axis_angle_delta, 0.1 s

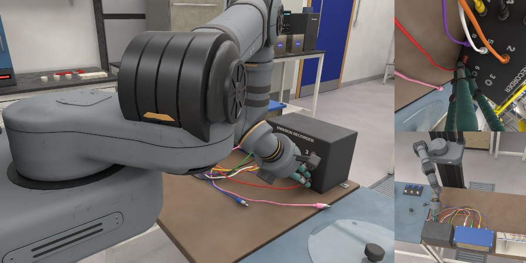R 651 39 42, 75 -1 -66, 34 86 37, 16. Base. Camera -1 -369 473, 53 76 -37, 82 -57 0

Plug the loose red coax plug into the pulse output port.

position: 1.2 0.0 0.0; rotation: 0.25 -0.90 -0.35 0.9; gripper: 0.0
base: 0.0 0.0 0.0
